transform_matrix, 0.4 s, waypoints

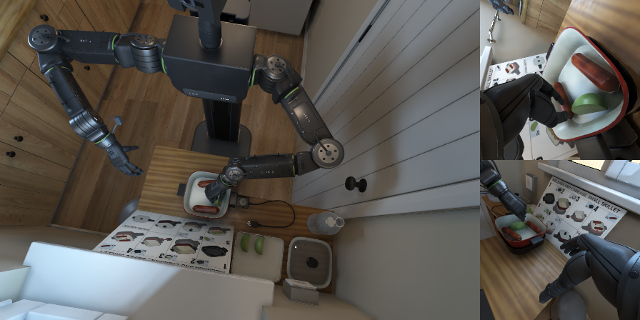R 383 -227 195, -17 38 -91, 91 41 0, 81, tips 13 -10 103, 18 89 104, 3 89 105, -10 90 102, -24 88 86. L 467 75 99, 44 20 -87, -24 96 10, 6, tips 10 -25 103, 14 -49 103, 6 -37 53, -9 -36 47, -18 -35 43. Base. Camera 581 132 1007, -30 1 -95, -15 99 6
right matrix: -0.367 0.914 -0.172 0.383 0.830 0.405 0.382 -0.227 0.419 -0.003 -0.908 0.195; gripper: 0.081; thumb: 0.013 -0.010 0.103; index: 0.018 0.089 0.104; middle: 0.003 0.089 0.105; ring: -0.010 0.090 0.102; little: -0.024 0.088 0.086
left matrix: -0.865 -0.243 0.439 0.467 -0.167 0.965 0.205 0.075 -0.474 0.104 -0.875 0.099; gripper: 0.006; thumb: 0.010 -0.025 0.103; index: 0.014 -0.049 0.103; middle: 0.006 -0.037 0.053; ring: -0.009 -0.036 0.047; little: -0.018 -0.035 0.043
base: 0.000 0.000 0.000

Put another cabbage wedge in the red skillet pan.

right matrix: -0.367 0.914 -0.172 0.382 0.831 0.405 0.382 -0.227 0.419 -0.002 -0.908 0.195; thumb: 0.013 -0.011 0.103; little: -0.023 0.087 0.086
left matrix: -0.916 -0.154 0.371 0.510 -0.098 0.981 0.165 0.129 -0.389 0.115 -0.914 0.134; gripper: 0.018; thumb: 0.012 -0.018 0.104; index: 0.012 -0.060 0.105; middle: 0.005 -0.037 0.060; ring: -0.009 -0.034 0.055; little: -0.018 -0.034 0.048
